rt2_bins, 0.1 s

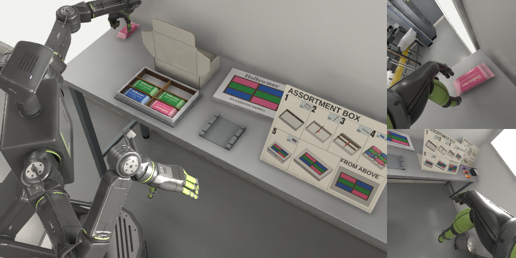R 408 -368 299, 0 0 -100, 100 0 0, 96, tips 15 -12 123, 21 106 124, 4 106 125, -13 107 122, -28 104 102. L 332 724 62, 1 0 -100, 75 -66 0, 61, tips 15 -9 124, 24 -84 126, 6 -85 126, -10 -40 66, -22 -39 60. Base. Camera 374 -1019 1329, 10 64 -76, 98 -19 -3

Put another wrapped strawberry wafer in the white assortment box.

0 128 128 128 128 128 128 0 128 128 128 128 128 128 128 128 128 128 128 128 128 128 128 130 134 118 128 128 128 93 128 128 128 128 128 128 128 128 128 128 128 128 128 128 128 128 128 128
